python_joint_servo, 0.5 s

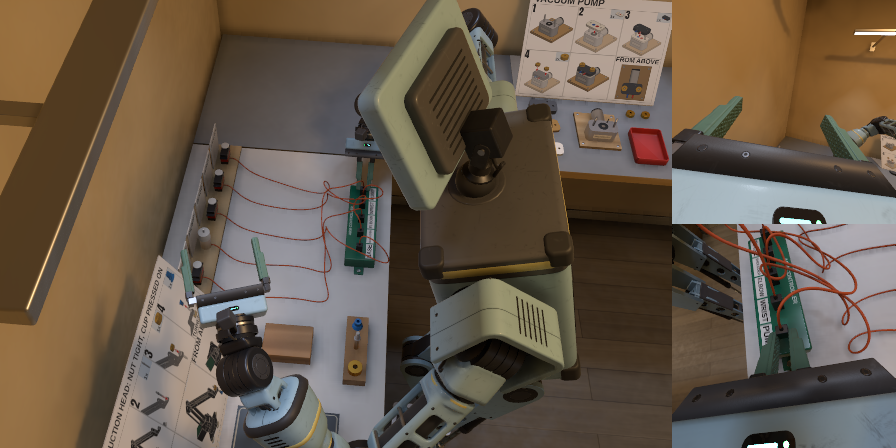R joints 89 97 -113 112 134 -50 -110, 256 -386 51, 1 71 -71, 100 -1 0, 15. L joints 53 30 -9 112 113 -45 135, 503 145 467, 31 -89 34, -94 -35 -6, 110. Torso joints 468. Base. Camera 291 832 1462, 2 -61 -79, -100 -7 3
right.servo_j([1.559, 1.687, -1.971, 1.948, 2.335, -0.870, -1.911])
right.gripper.move(0.015)
left.servo_j([0.925, 0.515, -0.149, 1.963, 1.980, -0.780, 2.349])
left.gripper.move(0.110)
torso.move(0.468)
base.move(0.000, 0.000, 0.000)

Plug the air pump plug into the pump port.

right.servo_j([1.558, 1.684, -1.968, 1.949, 2.326, -0.874, -1.908])
right.gripper.move(0.028)
